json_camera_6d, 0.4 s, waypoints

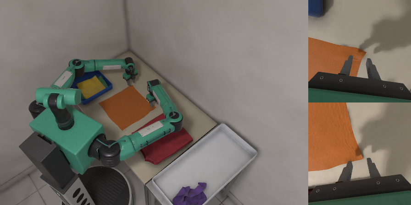R 1 10 1883, 0 62 79, 81 -46 36, 40. L -182 -156 2012, 0 61 79, 74 -53 41, 38. Base. Camera 1543, 0 -61 -79
{"right": {"position": [0.001, 0.010, 1.883], "rotation": [-0.583, -0.641, 0.500, 0.813, -0.458, 0.361], "gripper": 0.040}, "left": {"position": [-0.182, -0.156, 2.012], "rotation": [-0.671, -0.587, 0.452, 0.741, -0.530, 0.413], "gripper": 0.038}, "base": [0.000, 0.000, 0.000]}

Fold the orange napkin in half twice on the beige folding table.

{"right": {"position": [-0.004, 0.017, 1.897], "rotation": [-0.497, -0.683, 0.535, 0.868, -0.394, 0.303], "gripper": 0.040}, "left": {"position": [-0.176, -0.144, 2.022], "rotation": [-0.672, -0.585, 0.455, 0.741, -0.531, 0.411], "gripper": 0.038}, "base": [0.000, 0.000, 0.000]}
